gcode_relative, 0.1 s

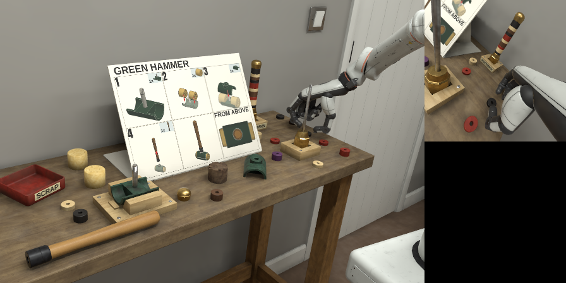R 694 -93 16, 0 11 -99, 86 51 5, 23, tips 24 35 155, 24 97 156, 9 62 105, -14 57 94, -30 55 85. Base. Camera -366 848 561, 80 -44 -41, -45 -89 7

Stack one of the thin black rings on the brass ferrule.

G91 G1 X0.3 Y0.1 Z-1.2 A-1.3 B-0.5 C0.8 S23.0
